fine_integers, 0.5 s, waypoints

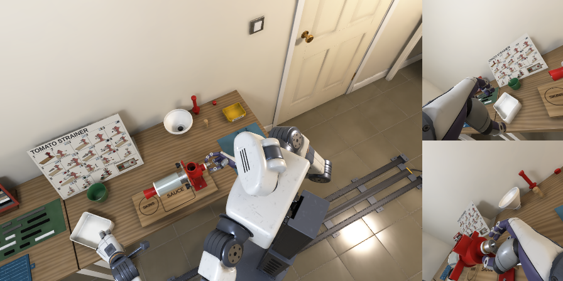R 384 -136 957, 54 84 -5, 84 -55 -5, 43, tips 15 18 124, 24 76 125, 6 76 125, -10 41 63, -22 40 57. L 479 402 1122, 37 -8 -93, -91 19 -38, 73, tips 15 -3 125, 24 -91 126, 6 -91 125, -10 -40 66, -22 -39 59. Base. Camera -38 341 2270, 32 -40 -86, -85 -53 -7
38410,-13578,95679,-16779,-8615,-15531,4341,1518,1758,12378,2357,7579,12488,640,7620,12486,-991,4109,6309,-2158,3990,5673,47905,40194,112222,-18085,22242,-4318,7295,1519,-292,12452,2356,-9114,12565,617,-9060,12539,-981,-4031,6598,-2157,-3947,5942,0,0,0

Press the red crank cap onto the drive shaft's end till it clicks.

37273,-16045,96018,-17189,-8709,-15159,4316,1516,1758,12478,2355,7555,12487,623,7612,12563,-989,3995,6600,-2073,3960,5890,47908,40195,112220,-18085,22242,-4318,7298,1522,-289,12449,2360,-9109,12568,613,-9105,12568,-987,-4017,6533,-2081,-3956,5960,-6,-10,-4
